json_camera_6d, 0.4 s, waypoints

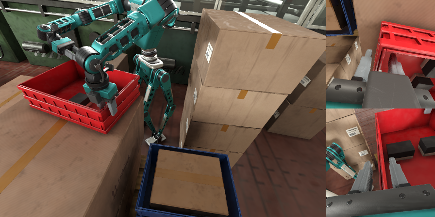R -435 -269 783, 82 57 9, -34 60 -72, 37. L -209 4 573, -3 66 75, -94 -28 21, 37. Camera 1349, 7 -75 -66
{"right": {"position": [-0.435, -0.269, 0.783], "rotation": [0.465, -0.560, -0.685, -0.336, 0.604, -0.723], "gripper": 0.037}, "left": {"position": [-0.209, 0.004, 0.573], "rotation": [-0.346, 0.694, -0.632, -0.938, -0.278, 0.207], "gripper": 0.037}}

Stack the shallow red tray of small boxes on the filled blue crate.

{"right": {"position": [-0.436, -0.266, 0.786], "rotation": [0.465, -0.560, -0.685, -0.337, 0.604, -0.723], "gripper": 0.038}, "left": {"position": [-0.209, 0.006, 0.575], "rotation": [-0.344, 0.693, -0.633, -0.938, -0.278, 0.206], "gripper": 0.037}}
